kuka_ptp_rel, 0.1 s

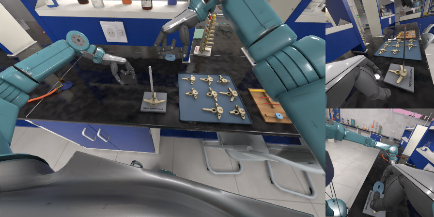R joints 94 -7 -53 40 103 -99 -29, 467 71 297, -44 1 -90, 1 100 0, 18, tips 16 23 106, 17 69 108, 6 44 66. L joints 63 61 -54 86 110 -66 -12, 497 283 144, -27 -39 -88, -82 57 0, 33, tips 15 -14 124, 15 -80 126, 6 -43 74. Torso joints 361. Base. Head 13 55. Camera 118 15 506, 56 13 -82, 23 -97 0

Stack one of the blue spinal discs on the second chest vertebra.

R: PTP_REL {A1 -0.32, A2 0.55, A3 0.07, A4 1.33, A5 0.07, A6 0.09, A7 0.66}
R: GRIP(16.1)
L: PTP_REL {A1 -0.02, A2 0.20, A3 0.00, A4 0.53, A5 -0.09, A6 0.16, A7 0.33}
L: GRIP(32.8)
SET_base({forward 11.3, left 0.9, turn_left 2.20})
